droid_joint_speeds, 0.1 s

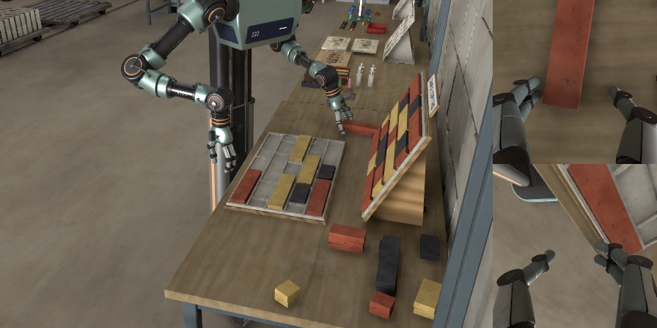R joints -29 49 125 42 -87 25, 285 -360 954, 0 0 -100, 100 1 0, 59, tips 0 -39 145, 12 37 146, -12 38 146. L joints -44 12 124 -11 -64 131, 255 334 886, 33 26 -91, 48 -87 -8, 102, tips 0 60 146, 12 -59 147, -12 -59 147. Torso joints 879. Base. Camera 1508 -1291 1791, -67 57 -48, 65 76 0

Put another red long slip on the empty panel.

[0.00, 0.00, 0.00, 0.00, 0.00, 0.00, 0.53, 0.000, 0.000, 0.000, 0.000, 0.000, 0.000, 0.000, 0.000, 0.000, -0.06, 0.12, 0.27, 0.07, -0.22, 0.05, 0.19, 0.000, 0.000, 0.000, 0.000, 0.000, 0.000, 0.000, 0.000, 0.000, 0.000, 0.000, 0.000, 0.00]
